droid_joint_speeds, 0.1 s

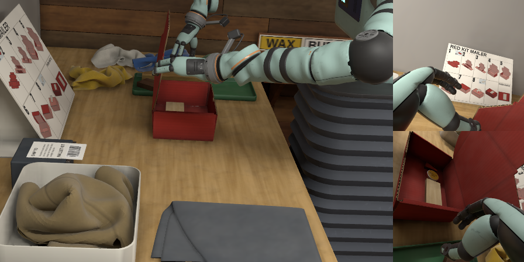R joints 97 64 -132 103 50 -1 49, 472 -227 111, 0 1 -100, 67 74 1, 37, tips 13 15 104, 18 64 105, 4 65 105. L joints 43 70 -62 114 -8 -26 164, 522 174 218, 34 -82 -46, -94 -32 -12, 59, tips 13 -3 105, 18 -74 105, 3 -75 105. Torso joints 316. Base. Camera 569 1490 645, -8 -91 -40, -100 5 7

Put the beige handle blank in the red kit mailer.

[0.01, -0.14, -0.50, -0.63, -1.39, 1.25, 0.23, 0.54, 0.000, 0.000, 0.000, 0.000, 0.000, 0.000, 0.000, 0.000, 0.000, -0.01, -0.03, -0.01, -0.01, -0.01, -0.01, 0.00, 0.27, 0.000, 0.000, 0.000, 0.000, 0.000, 0.000, 0.000, 0.000, 0.000, 0.008, 0.000, 0.000, 0.00]
